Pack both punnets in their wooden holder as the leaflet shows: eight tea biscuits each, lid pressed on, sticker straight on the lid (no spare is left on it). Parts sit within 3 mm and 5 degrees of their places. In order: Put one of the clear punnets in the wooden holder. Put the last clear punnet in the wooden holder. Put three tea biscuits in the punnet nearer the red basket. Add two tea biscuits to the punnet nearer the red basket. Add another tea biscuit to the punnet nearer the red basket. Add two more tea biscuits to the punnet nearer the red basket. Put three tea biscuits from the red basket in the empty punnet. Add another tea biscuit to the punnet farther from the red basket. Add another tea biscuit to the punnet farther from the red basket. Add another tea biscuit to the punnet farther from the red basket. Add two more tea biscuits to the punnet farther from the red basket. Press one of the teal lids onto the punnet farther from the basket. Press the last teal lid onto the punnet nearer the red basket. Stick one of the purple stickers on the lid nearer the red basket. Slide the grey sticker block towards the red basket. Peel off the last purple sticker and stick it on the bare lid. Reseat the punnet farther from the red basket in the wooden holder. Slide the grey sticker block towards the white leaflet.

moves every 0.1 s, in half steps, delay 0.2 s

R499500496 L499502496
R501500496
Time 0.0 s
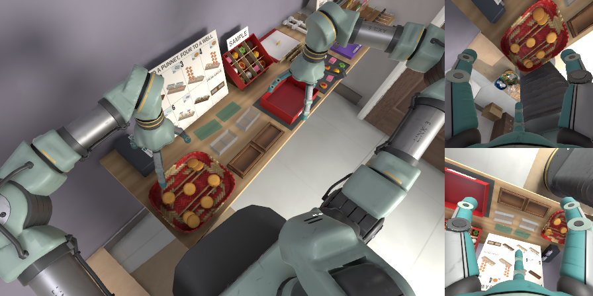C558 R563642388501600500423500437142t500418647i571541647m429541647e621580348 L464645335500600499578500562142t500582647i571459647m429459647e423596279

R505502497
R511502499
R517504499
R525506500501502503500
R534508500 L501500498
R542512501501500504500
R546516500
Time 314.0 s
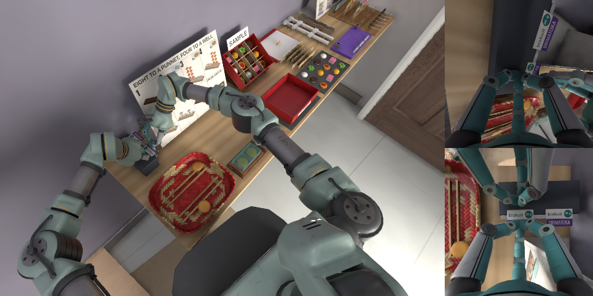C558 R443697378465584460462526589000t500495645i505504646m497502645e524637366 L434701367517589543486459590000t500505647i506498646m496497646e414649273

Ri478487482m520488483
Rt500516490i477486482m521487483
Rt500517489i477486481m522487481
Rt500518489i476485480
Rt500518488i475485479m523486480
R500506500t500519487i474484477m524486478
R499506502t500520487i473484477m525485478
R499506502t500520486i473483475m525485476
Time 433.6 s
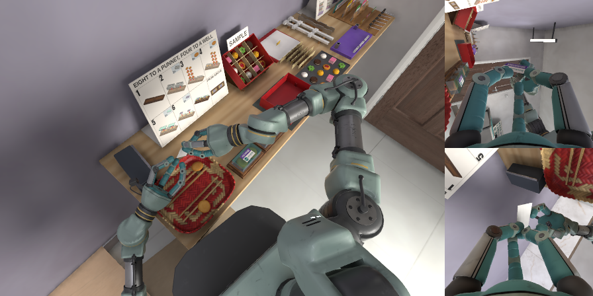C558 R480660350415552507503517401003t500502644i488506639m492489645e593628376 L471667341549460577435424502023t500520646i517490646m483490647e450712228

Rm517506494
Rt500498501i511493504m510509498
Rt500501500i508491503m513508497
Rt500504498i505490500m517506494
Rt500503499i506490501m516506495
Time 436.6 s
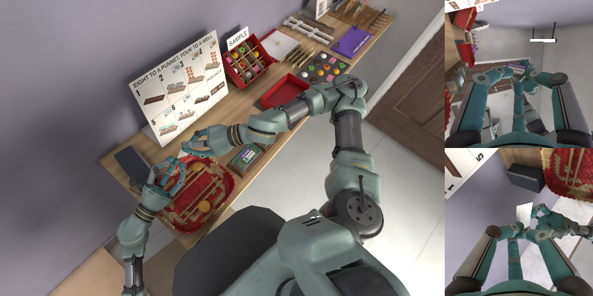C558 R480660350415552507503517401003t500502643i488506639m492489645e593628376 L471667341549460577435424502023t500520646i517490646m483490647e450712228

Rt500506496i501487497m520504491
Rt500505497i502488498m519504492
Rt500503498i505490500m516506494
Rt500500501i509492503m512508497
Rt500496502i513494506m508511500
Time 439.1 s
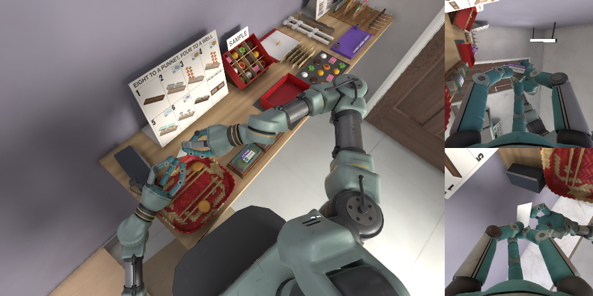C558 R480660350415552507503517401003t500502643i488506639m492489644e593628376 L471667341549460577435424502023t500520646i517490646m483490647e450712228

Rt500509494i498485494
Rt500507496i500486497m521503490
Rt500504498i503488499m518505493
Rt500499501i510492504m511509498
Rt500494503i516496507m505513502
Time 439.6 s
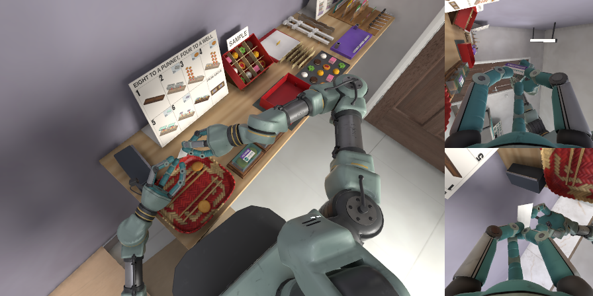C558 R480660350415552507503517401004t500502644i487506639m492489645e593628376 L471667341549460577435424502023t500520646i517490646m483490647e450712228

hold
hold
hold
Rm506512501
Rt500498500i511493504m510509498
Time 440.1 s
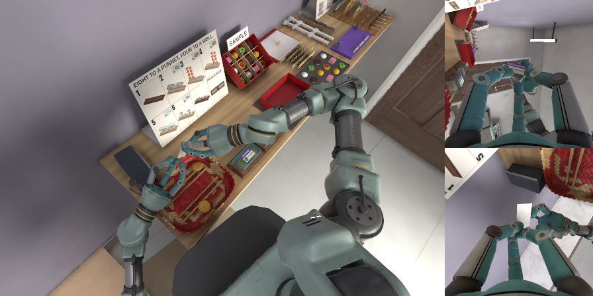C558 R480660350415552507503517401003t500501644i489507640m491490646e593628376 L471667341549460577435424502023t500520646i517490646m483490647e450712228

Rt500500499i508492503m513508497
Rt500504497i503489499m518505493
Rt500511493i496485493m526501486
hold
Rt500509495i499486495m523502488
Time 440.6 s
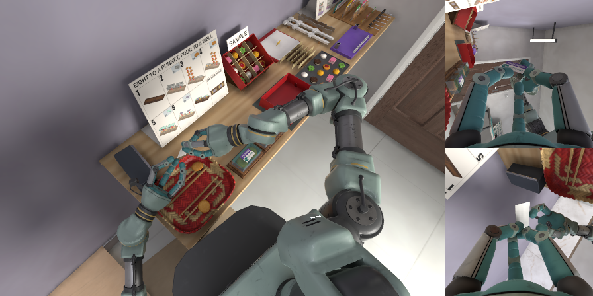C558 R480660350415552507503517401003t500502643i487506639m492489645e593628376 L471667341549460577435424502023t500520646i517490646m483490647e450712228

Rt500506496i501487497m520504491
Rt500503498i505489500m516506494
Rt500497501i512494505m508510499
Rt500494503i516496507m505513502
Ri516496507
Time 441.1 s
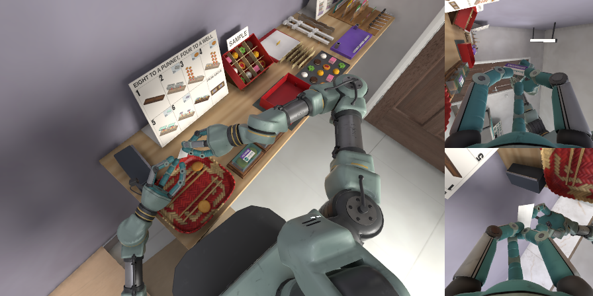C558 R480660350415552507503517401004t500502643i487506639m491490645e593628376 L471667341549460577435424502023t500520646i517490646m483490647e450712228

Rm506512501
hold
Rt500498501i511493504m510509498
Rt500504498i504489500m518505493
Rt500507496i501487497m521503491
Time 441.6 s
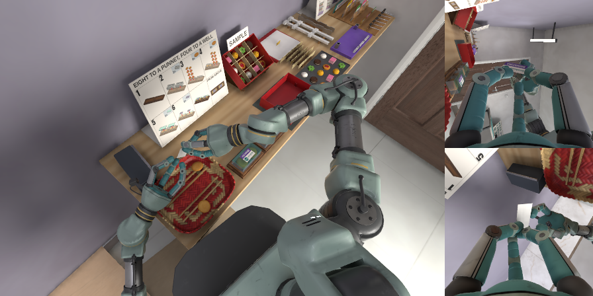C558 R480660350415552507503517401003t500501644i489507640m491490645e593628376 L471667341549460577435424502023t500520646i517490646m483490647e450712228

Ri500487497m521503490
Rt500504498i504489500m517505494
Rt500503498i505490500m516506494
Rt500500499i508491503m513508497
Rt500496502i514495506m507511501
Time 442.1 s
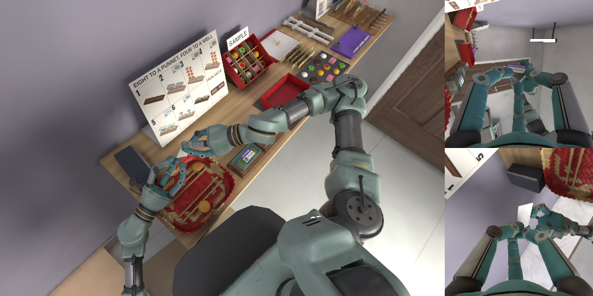C558 R480660350415552507503517401003t500502644i488506640m492490645e593628376 L471667341549460577435424502023t500520646i517490646m483490647e450712228

Rt500497501i512494505m509510499
Ri512494505m509510499 L502502501
Rt500498501 L501500503
Rt500504498i504489500m517506494 L504498506
Rt500506496i501488497m520504491 L504496506
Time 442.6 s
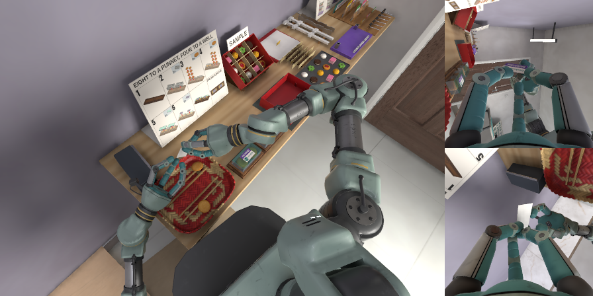C558 R480660350415552507503517401003t500501644i488506640m491490645e593628376 L471668341549460577435424502023t500520646i517490646m483490647e450712228

Rt500505497i503489499m518505493 L508496509
Rt500503498i505490500m516506494 L508496509
Rt500506497i502488498m519504492 L508496509
Rt500505497i503489499m518505493 L504496508
Rt500502499i507491502m514507496 L503498505
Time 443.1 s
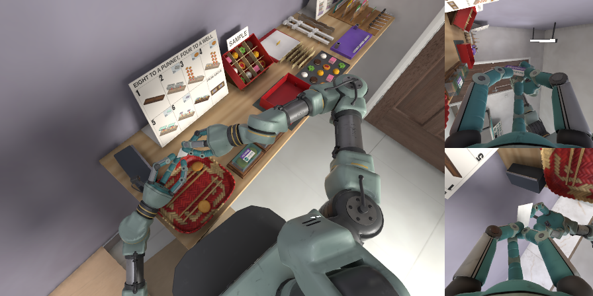C558 R480660350415552507503517401003t500502644i488506639m492489645e593628376 L472667343549460577435424502023t500520646i517490646m483490647e450712230

Rt500497502i513494506m508510500
Rt500496502m508511500
Rt500494503i516496507m505512502
Rm506512501
hold
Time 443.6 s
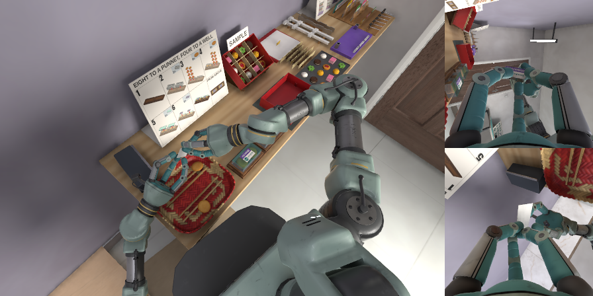C558 R480660350415552507503517401003t500501644i488507640m491490646e593628376 L472666344549460577435424502023t500520646i517490646m483490647e450712231

Rt500495502
Rt500498501i512494504m509510499
Rt500499500i509492503m512509498
Rt500503498i505490500m516506494
Rt500504497i504489499m518505493
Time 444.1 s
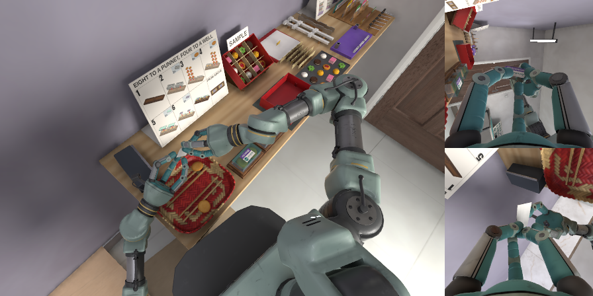C558 R480660350415552507503517401003t500501644i489506640m491490645e593628376 L472666344549460577435424502023t500520646i517490646m483490647e450712231

Rt500505497i502488498m519504492
Rt500507496i500487497m522503490
Rt500508495i499486496m523502489
Rt500505497i503488499m519505493
Rt500501499i507491502m514507496
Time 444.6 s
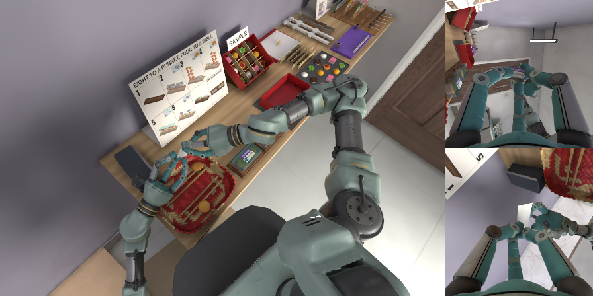C558 R480660350415552507503517401003t500502644i487506640m492489645e593628376 L472666344549460577435424502023t500520646i517490646m483490647e450712231

Rt500499500i510492503m511509498
Rt500496502i514495506m507511500
Rm507512500
Rt500498502i511493505m510510499
Rt500501500i508492503m513508497
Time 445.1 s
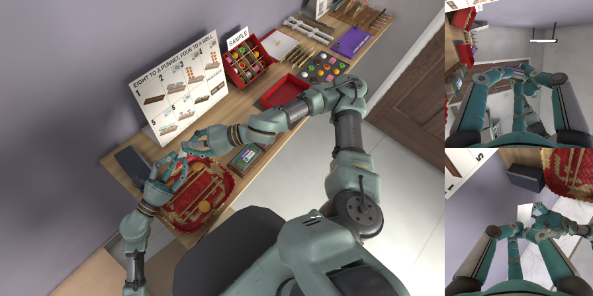C558 R480660350415552507503517401003t500501644i488506640m491490645e593628376 L472666344549460577435424502023t500520646i517490646m483490647e450712231

Rt500501499i508491502m514507496
Rt500495502i514495506m506512501
Rt500497501i512494504m509510499
Rt500503498i505490500m516506494
Rt500505497i503489499m518505493
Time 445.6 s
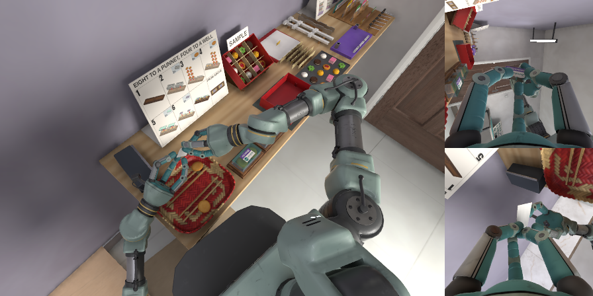C558 R480660350415552507503517401003t500501644i488506640m491490645e593628376 L472666344549460577435424502023t500520646i517490646m483490647e450712231

Rt500507496i500487497m522503490
Rt500507495i500487496
Rt500505497i503488499m519505493
Rt500504498i504489500m517505494
hold
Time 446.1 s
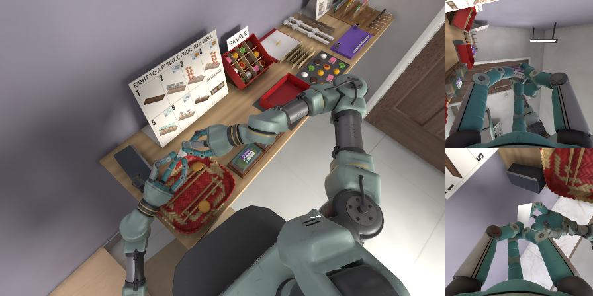C558 R480660350415552507503517401003t500502643i488506639m492489645e593628376 L472666344549460577435424502023t500520646i517490646m483490647e450712231

Rt500497502i513494505m508511500
Rt500494503i516496507m505513502
Rm505512501
hold
Rt500495502
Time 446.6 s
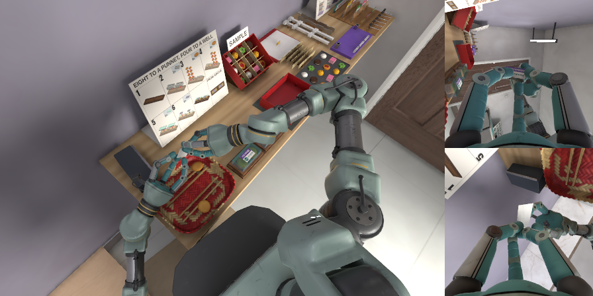C558 R480660350415552507503517401002t500501644i489507640m490490646e593628376 L472666344549460577435424502023t500520646i517490646m483490647e450712231

Rt500497501i512494505m509510499
Rt500500499i509492503m513508497
Rt500504497i504489499m518505493
Rt500507496i501487497m521504491
Rt500510494i498486494m524501487
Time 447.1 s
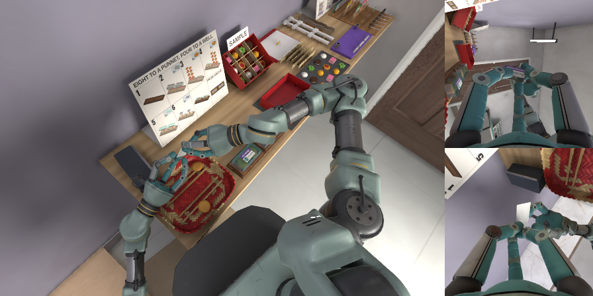C558 R480660350415552507503517401003t500501644i488506640m491490645e593628376 L472666344549460577435424502023t500520646i517490646m483490647e450712231

hold
Rt500506497i502488498m519504492
Rt500506496i501487497m520504491
Rt500503498i505489500m516506494
Rt500496502i513494506m507511500
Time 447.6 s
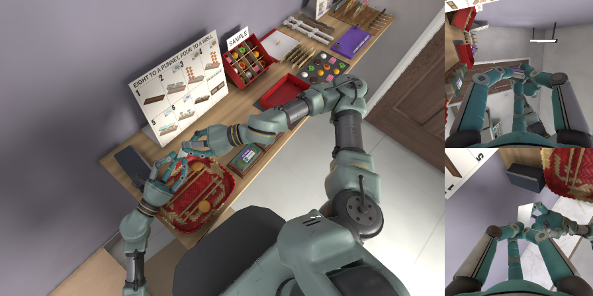C558 R480660350415552507503517401004t500502644i488506639m492489645e593628376 L472666344549460577435424502023t500520646i517490646m483490647e450712231

Rt500494503i516496507m505512502
Lt500499500i499501500m501501500
Rm506512501 Lt500496498i495503497m506504497
Lt500497500i497502500m503502500
Rt500499500i509492503m512508497 Lt500497499i496502498m504502498
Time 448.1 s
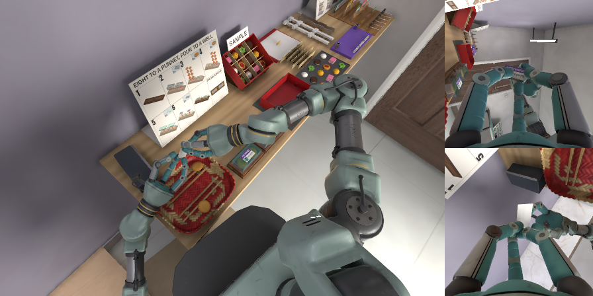C558 R480660350415552507503517401003t500501644i489507640m490490646e593628376 L472666344549460577435424502022t500519646i517490646m484490647e450712231

Rt500504497i503489499m518505493 Lt500502501i502499501m498499501
Rt500507496i501487497m521503491 Lt500499500i499501500m502501500
Rt500509494i498486495m524502488 Lt500495498i494504497m507504497
Lt500501501i502499501m499499501
Rt500506496i502488498m520504491 Lt500497499i497502499m503502499
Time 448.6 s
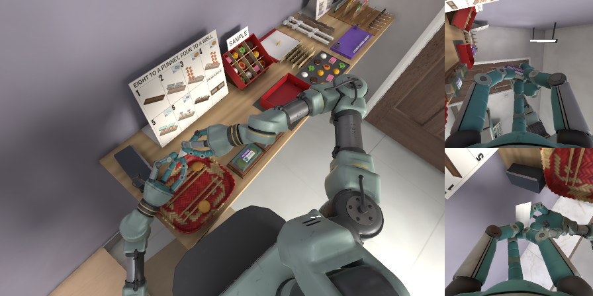C558 R480660350415552507503517401003t500502644i488506639m492489645e593628376 L472666344549460577435424502016t500517646i514492645m487493646e450712231

Rt500505497m519504492 Lt500500501i501499502m497499502
Rt500504497i504489499m518505493 Lt500497499i497502499m503502499
Rt500499500i509492503m512508497 Lt500502501i502499501m498499501
Rt500495503i515495507m506512501 Lt500501500i501499500m500499500
Rt500497502i512494506m509510500 Lt500497499i497502499m504502498
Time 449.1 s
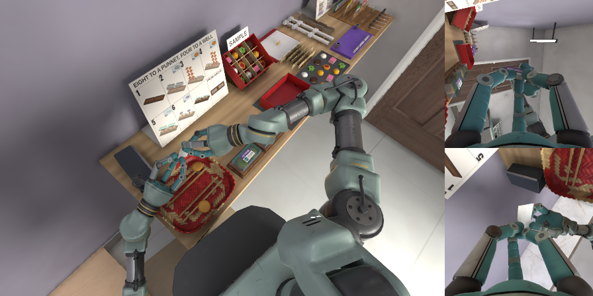C558 R480660350415552507503517401004t500502643i488506639m492489645e593628376 L472666344549460577435424502009t500513645i511494645m490494645e450712231

Rm509510499 Lt500497501i499501501m501500501
Rt500495503i515496507m506512501 Lt500497499i497502498m504502498
Lt500502501i502499502m497499502
Rt500497502i513494505m508511500 Lt500499500i498501500m501501500
Lt500502501i503498502m497499502
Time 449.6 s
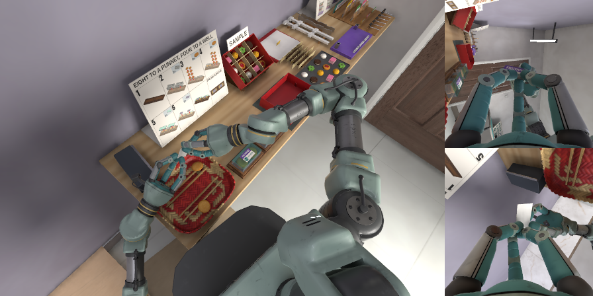C558 R480660350415552507503517401002t500501644i489507640m491490646e593628376 L472666344549460577435424502006t500512645i510495645m492495645e450712231

Rt500496501i514495505m507511500 Lt500499500i499500500m501500500
Rt500495502i514495506 Lt500494497i493504496m508504496
Rt500499500i509492503m511509498 Lt500499500i499500500m500499500
Rt500508495i499486496m522502489 Lt500497499i495503498m505503498
Rm522503490 Lt500494497i492504496m510506494
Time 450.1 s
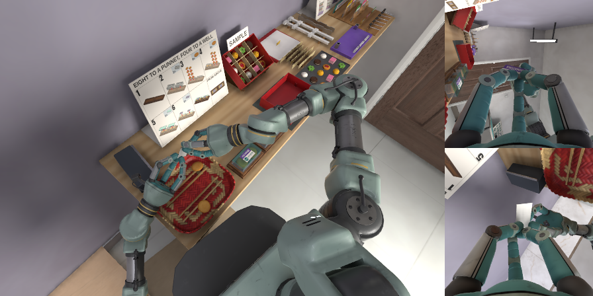C558 R480660350415552507503517401002t500501644i489507640m491490645e593628376 L472666344549460577435424502002t500510645i508496644m492495645e450712231

Rt500506496i501488497m520504491 Lt500493496i490505494m511507493
Rt500504497i503489499m518505493 Lt500494497i493504496m509505495
Rt500503498i505490500m516506494 Lm509505495
Rt500501499i508491502m513508496 Lm508505495
Rt500499501i510493504m511509499
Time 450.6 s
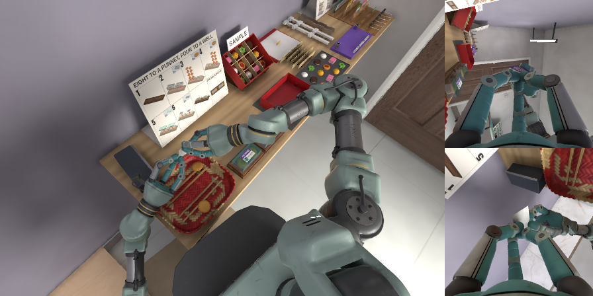C558 R480660350415552507503517401003t500502643i488506639m492489645e593628376 L472666344549460577435424502000t500508644i506497644m494496645e450712231

Li493503496
Rt500498501i512493505m510510499
Rt500495503i515495507m506512501
Rt500495502
Rt500497501i513494505m508511499
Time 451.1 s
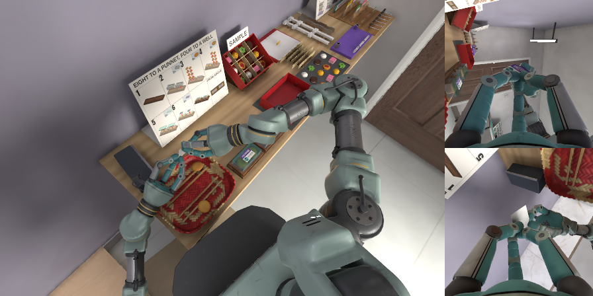C558 R480660350415552507503517401003t500501644i489506640m491490646e593628376 L472666344549460577435424502000t500508645i506497644m494496645e450712231

Rt500497501m508511500
Rt500499500i510493503m511509498
Rt500502499i507491502m514507496
hold
Ri506491502m515507496
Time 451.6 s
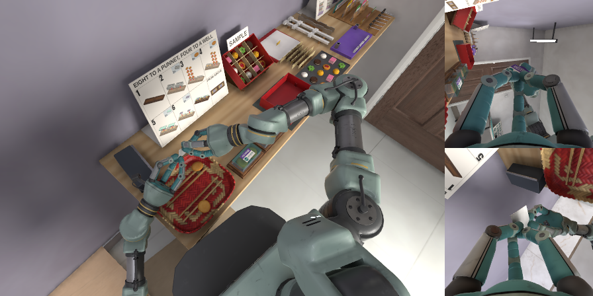C558 R480660350415552507503517401002t500501644i489506640m491490645e593628376 L472666344549460577435424502000t500508645i506497644m494496645e450712231

Rt500501500i508492503m513508497
Rt500499500i509492503m512509498
Rt500498501i511493504m510510499
Ri512494504m509510499
Rt500499500i510493503m511509498
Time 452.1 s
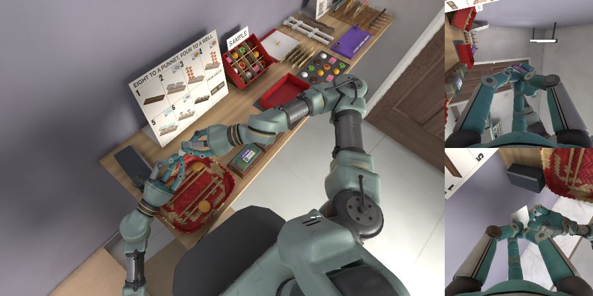C558 R480660350415552507503517401003t500501644i488506640m491490645e593628376 L472666344549460577435424502000t500508645i506497644m494496645e450712231

hold
Rt500501500i508492503m513508497
Rt500503499i506490501m515507495
Rt500502499i506491502
Rt500499500i510492504m511509498
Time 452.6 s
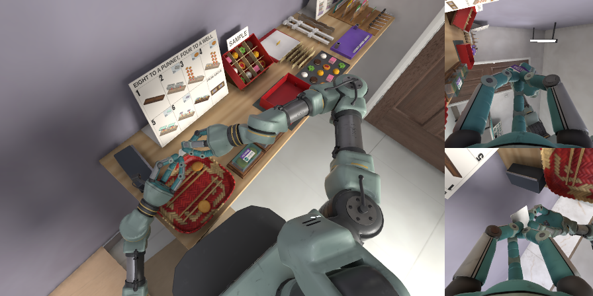C558 R480660350415552507503517401003t500501644i488506640m491490645e593628376 L472666344549460577435424502000t500508645i506497644m494496645e450712231

hold
Ri509492503m512509498
Rt500501500m512508497 Li494504496
hold
Rt500499500m512509498
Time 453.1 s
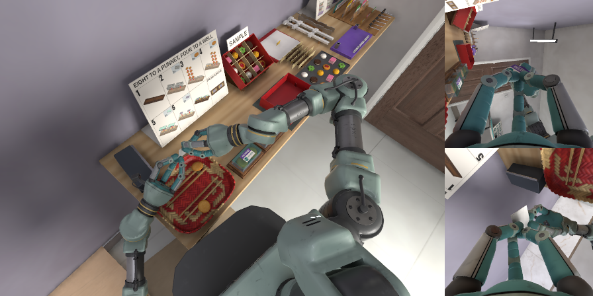C558 R480660350415552507503517401003t500501644i488506640m491490645e593628376 L472666344549460577435424502000t500508645i506497644m494496645e450712231

Rt500498501i511493504m510510499
Ri510493504
Rt500501500i509492503m512508497
Rt500499500m511509498
Rt500498501i511493504m510510499
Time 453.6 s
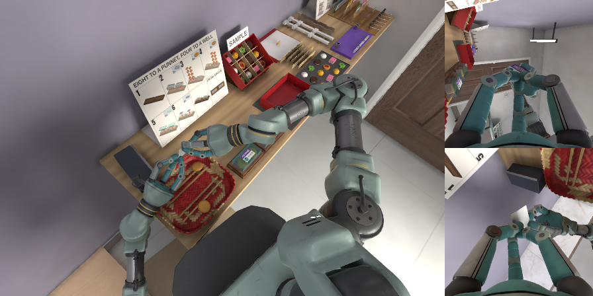C558 R480660350415552507503517401002t500501644i489506640m491490645e593628376 L472666344549460577435424502000t500508645i506497644m494497645e450712231

hold
Rt500501500i509492503m512508497
Rt500499500m512509498
Ri510493504m511509498
hold
